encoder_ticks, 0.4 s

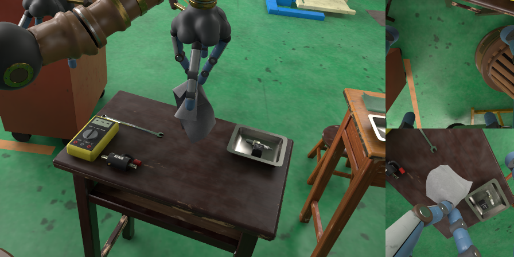R joints -14 32 18 84 -11 -111 44, 761 -219 994, 6 -1 -100, 65 -76 5, 0, tips 0 -9 181, 115 0 177, 0 8 183, -115 0 177. L joints -8 9 6 106 -1 -115 92, 587 216 920, 0 0 -100, 0 -100 0, 195, tips 0 110 179, 110 0 179, 0 -110 179, -110 0 179. Torso joints 522. Camera 212 -771 1460, 55 55 -63, 76 -65 10
1885,2417,2252,3002,1924,784,2545,0,0,-9,181,115,0,177,0,8,183,-115,0,177,1957,2154,2114,3256,2035,735,3093,195,0,110,179,110,0,179,0,-110,179,-110,0,179,522

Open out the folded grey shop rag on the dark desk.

1861,2441,2284,2967,1903,801,2698,0,0,8,171,115,0,177,0,-18,168,-116,0,177,1957,2154,2114,3256,2036,735,3093,195,0,110,179,110,0,179,0,-110,179,-110,0,179,522
